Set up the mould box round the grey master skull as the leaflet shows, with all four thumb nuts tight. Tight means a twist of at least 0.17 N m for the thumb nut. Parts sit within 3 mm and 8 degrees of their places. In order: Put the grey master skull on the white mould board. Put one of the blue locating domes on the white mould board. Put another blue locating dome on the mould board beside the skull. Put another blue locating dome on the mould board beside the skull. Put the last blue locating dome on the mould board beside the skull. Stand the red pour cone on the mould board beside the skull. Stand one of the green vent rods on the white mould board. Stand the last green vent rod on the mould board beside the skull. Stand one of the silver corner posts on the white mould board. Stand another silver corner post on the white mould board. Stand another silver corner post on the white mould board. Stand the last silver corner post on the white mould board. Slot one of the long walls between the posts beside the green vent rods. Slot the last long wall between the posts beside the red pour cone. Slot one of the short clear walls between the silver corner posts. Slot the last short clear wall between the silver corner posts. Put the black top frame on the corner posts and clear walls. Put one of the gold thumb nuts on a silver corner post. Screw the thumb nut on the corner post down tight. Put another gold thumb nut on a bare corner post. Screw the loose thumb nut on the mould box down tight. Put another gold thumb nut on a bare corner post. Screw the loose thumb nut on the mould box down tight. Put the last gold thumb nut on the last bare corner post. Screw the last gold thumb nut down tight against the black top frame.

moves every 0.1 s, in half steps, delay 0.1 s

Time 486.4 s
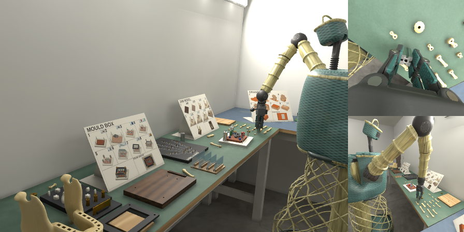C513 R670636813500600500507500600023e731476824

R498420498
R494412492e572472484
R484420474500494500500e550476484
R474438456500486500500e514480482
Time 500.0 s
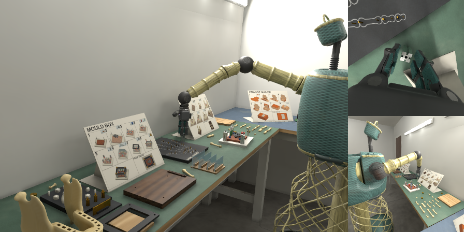C513 R521636742500600500476500597037e623522770

R502514500e498510506
hold
hold
hold
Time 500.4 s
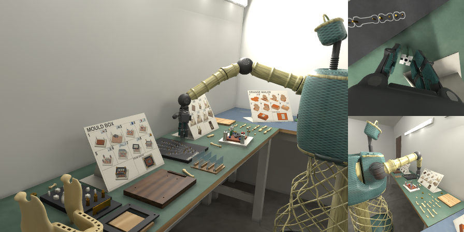C513 R521639742500600500476500597037e622524771

hold
R500500500500500500462
hold
hold
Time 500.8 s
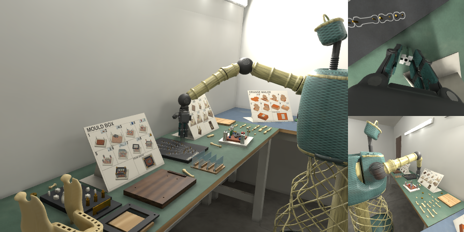C513 R521639742500600500476500597023e622524771

hold
R500498500
R500484500
R500468500
R500448498
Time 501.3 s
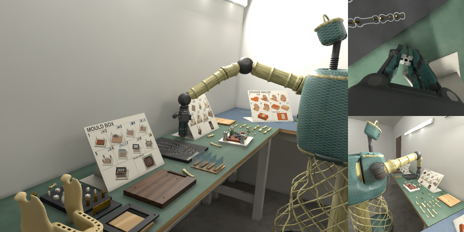C513 R521636742500600500476500597023e623522771

R502434498
R504416500e520454508
R510410502e524448510
R522424506500508500500e528446512
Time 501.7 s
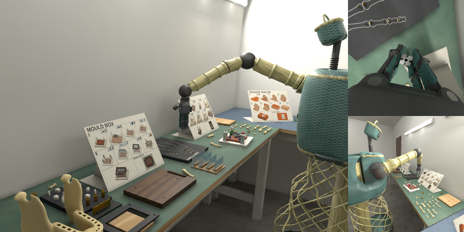C513 R522619742500600500476500597023e627511772

R538444508500516500500
R562460514500530498500
R584468519500542498500
R602478521500552498500
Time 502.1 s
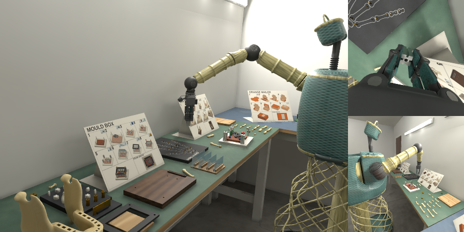C513 R535610745499600500497500600023e637496776

R608488523500558498500e564418514
R608496523500560498500e560424506
R604498523500562498500e558428496
R602500523500562498500
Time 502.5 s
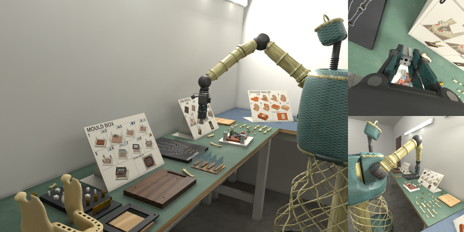C513 R556608749499600500535501594023e647482777

R600500523500562498500
R598500521500564498500
R598500521500564498500
R598500521500564498500e548446466
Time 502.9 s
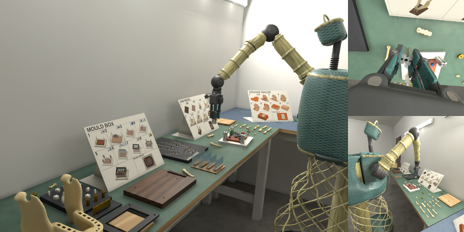C513 R580608754499600500578501562023e662464771

R596498519500562498500e546452466
R598498521500562498500e546456462
R598500521502560498500e546458462
R598500521502558498500e544462464
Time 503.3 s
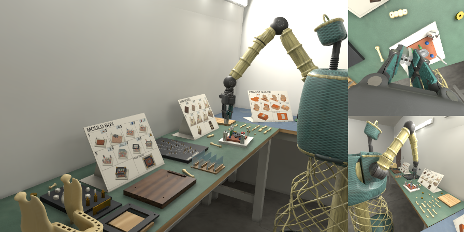C513 R601608759499600500598501520023e673454763

R596498521500556498500
R588498519500550498500
R582500517500544498500
R572502516500538498500
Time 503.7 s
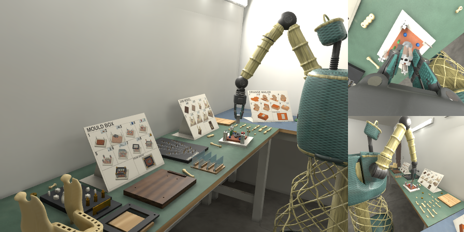C513 R619608762499600500599501485023e680448758

R564502514500532498500
R556504512500526498500
R550506510502522498500
R540512508502516498500
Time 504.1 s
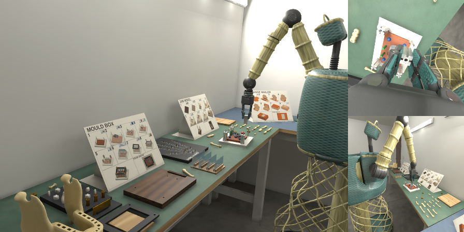C513 R633609765500600499593500463023e686445755

R528514506500510500500
R514516504500506500500
R506516502
R502510498
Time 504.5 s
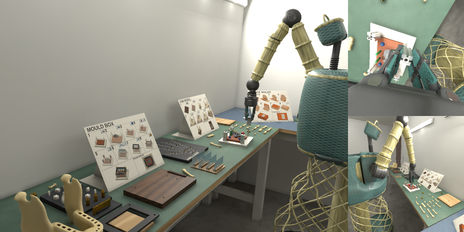C513 R638613767500600500590500456023e684445754

hold
hold
hold
hold
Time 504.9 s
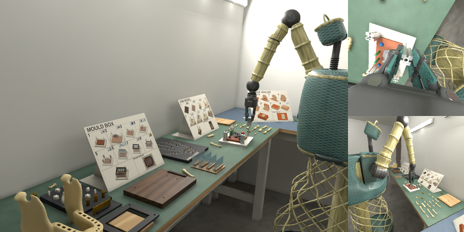C513 R638613766500600500590500456023e684445754

hold
hold
R500500500
R498502502
R498504502
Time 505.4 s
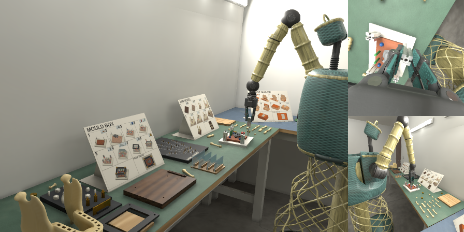C513 R638614767500600500590500456023e684446754

R500506500
R500508498
R500508498
R500508500
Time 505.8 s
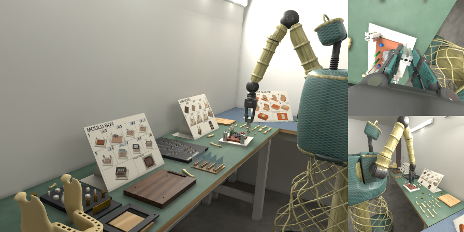C513 R638615767500600500590500456023e682447754

R500508500
hold
hold
R500500500
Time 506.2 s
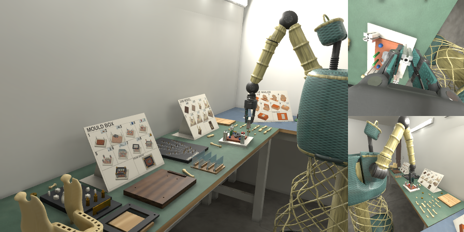C513 R638617767500600500590500456023e681447755

R500500500
hold
R500504500
R500516500
R500528498
R500536498
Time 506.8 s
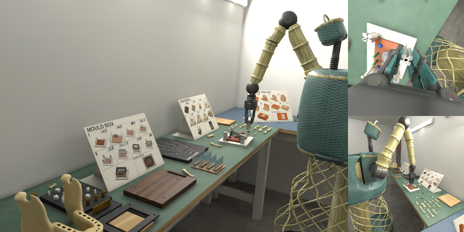C513 R638618767500600500590500456023e679448755

R500540500
R500540500
R500536500
R500532500
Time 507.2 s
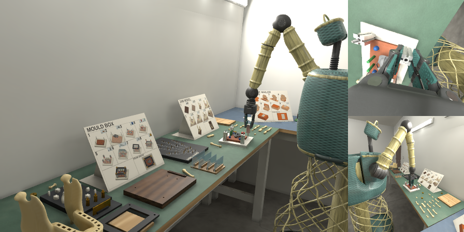C513 R638627767500600500590500456023e670454757

R498526500
R498522500
R498518500
R498514500
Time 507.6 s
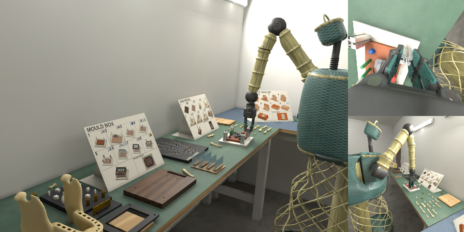C513 R638633767500600500590500456023e663459758

R498508500
hold
hold
R500500500
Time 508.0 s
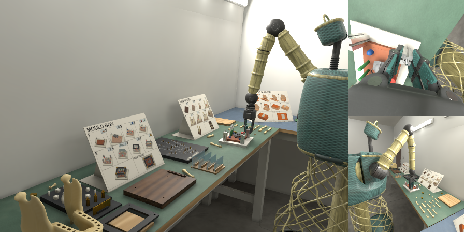C513 R638635767500600500590500456023e663460759

hold
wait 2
R500500500500500500520
hold
hold
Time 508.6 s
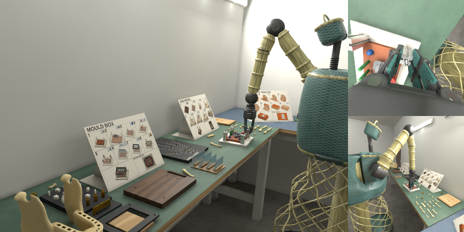C513 R638635767500600500590500456024e663460759

hold
R500492498
R498474498
R498454498
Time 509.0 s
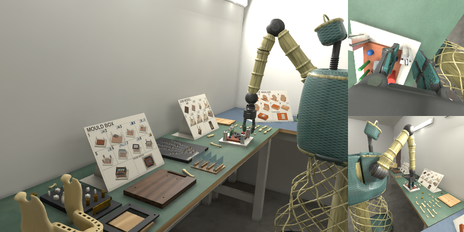C513 R638634767500600500590500456043e663459759

R496434494
R490432484500496500500
R476452468500484500500
R462476450500472500500
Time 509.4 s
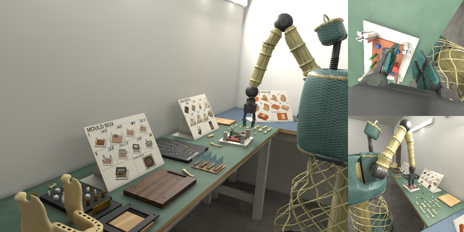C513 R636620764499600500591501459043e676450752

R446490430500460498500
R435494416498450498500e478510478
R433498410498442500500e474514486
R433500410498438502500e470516488
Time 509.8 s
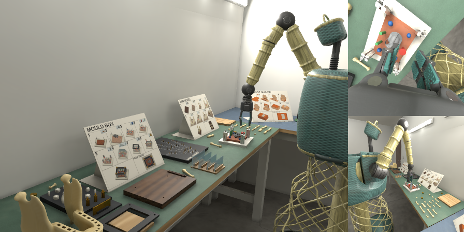C513 R626618751501600500599499485043e673450746

R435500414498438500500e468520490
R433500414498438500500e466522494
R437500416498438502500e466524498
R439500418498438502500e464526502
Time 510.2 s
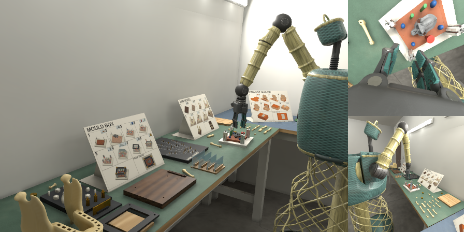C513 R609618730501600501593499537043e664456742

R440500422498438500500e462530506
R442502422498438500500e462534508
R442502422498438502500e460534508
R442500422498438502500
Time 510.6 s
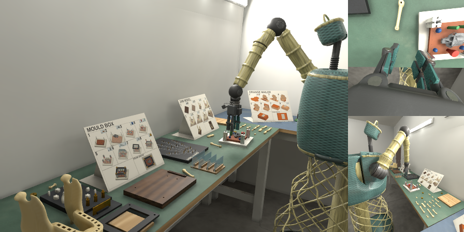C513 R596618713501600500566499575043e656463743

R444498424498438500500
R444500424498438500500
R442500424498438502500
R442500424500438502500e454552500
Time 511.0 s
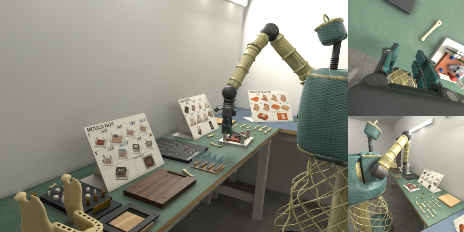C513 R585618698501600500529500596043e648470744

R442500422500438502500e452558500
R440500420498438502500
R439500418498440500500
R439500416498440500500
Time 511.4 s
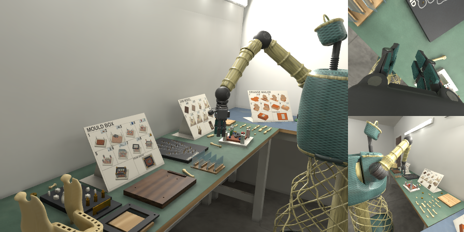C513 R570618679500600500476500597043e635485742

R439502418498442502500
R442502424498448502500e458564470
R448502430500454502500e464562468
R452502434500458502500e470556464
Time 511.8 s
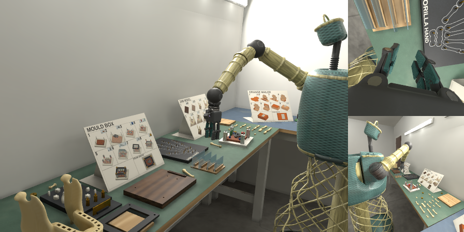C513 R558618664501600500442500581043e628496737

R458504440498464502500e474550464
R462506448498470502500e480544466
R468508456500476502500e484542466
R472510464500482502500
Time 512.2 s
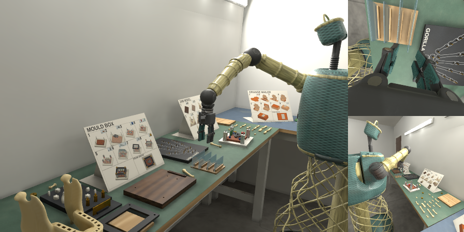C513 R548619650501600500421501562043e622508729

R478512470500486502500
R484514480500490502500e486536494
R494516488e486536508
R498514498e492522510
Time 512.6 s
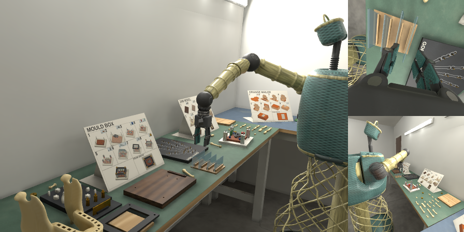C513 R543622644500600501414500552043e618519725

hold
R500500498
hold
hold
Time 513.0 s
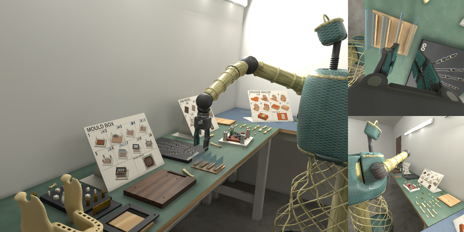C513 R543623643500600500415500552043e617520725

hold
hold
R500514502500502500472
R498530502
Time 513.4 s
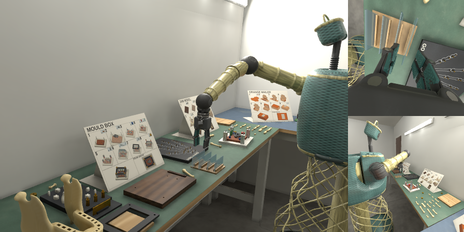C513 R543623644500600500415500552043e617520725

R498538502
R498536502
R500530502
R500524500
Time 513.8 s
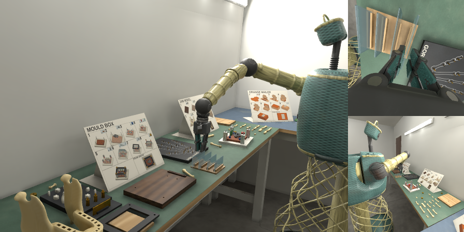C513 R542631644500600500415500553015e616524724

R500520500e494522508
R500516500e492526514
hold
hold
